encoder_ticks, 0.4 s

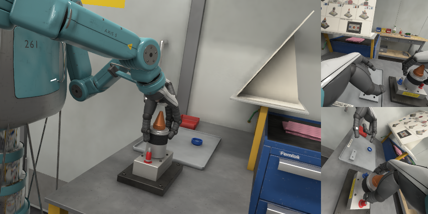R joints 90 32 -102 92 82 -40 6, 519 -59 116, 0 -1 -100, 54 84 -1, 57, tips 15 11 125, 24 83 125, 6 82 126. L joints 11 13 -14 128 16 -74 62, 475 107 151, 26 -67 -69, -93 -36 0, 35, tips 15 -12 124, 15 -81 125, 6 -43 74. Torso joints 367. Base. Camera 662 -709 347, -21 95 -23, 96 25 14
3077,2409,893,3094,2978,1591,2118,57,15,11,125,24,83,125,6,82,126,2177,2193,1885,3509,2232,1207,2755,35,15,-12,124,15,-81,125,6,-43,74,367,0,0,2048

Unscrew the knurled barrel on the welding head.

3056,2375,912,3207,2587,1358,2821,57,15,11,125,24,83,125,6,82,126,2177,2193,1886,3509,2232,1207,2755,35,15,-12,124,16,-82,125,6,-44,74,367,0,0,2048
